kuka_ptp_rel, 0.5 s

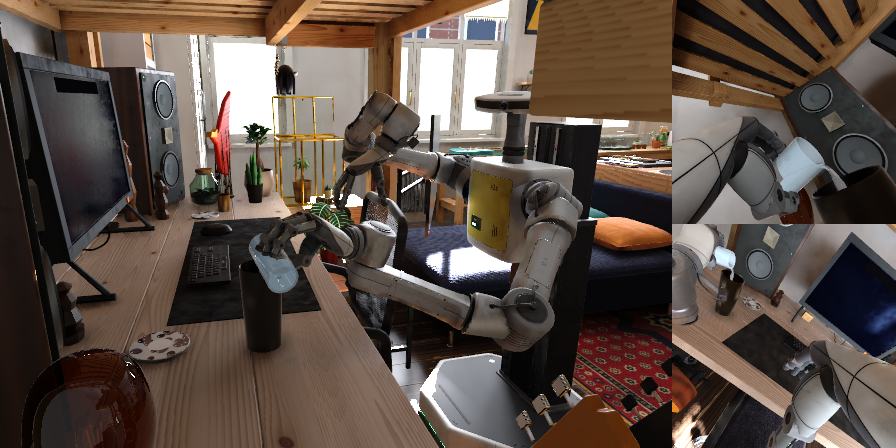R joints 101 26 -52 90 -115 108 -103, 554 99 194, 0 0 -100, 100 0 0, 104, tips 9 -10 133, 25 112 135, 7 113 135, -11 113 131. L joints 43 48 -22 85 -32 -52 83, 830 473 195, 83 37 -41, -32 -29 -90, 43, tips 13 -20 134, 25 -78 135, 6 -79 135, -11 -79 131. Torso joints 496. Camera 901 1210 456, -23 -94 -26, -97 24 0

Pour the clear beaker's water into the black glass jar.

L: PTP_REL {A1 0.31, A2 0.49, A3 -0.91, A4 -0.23, A5 -0.70, A6 0.43, A7 -1.40}
L: GRIP(27.7)
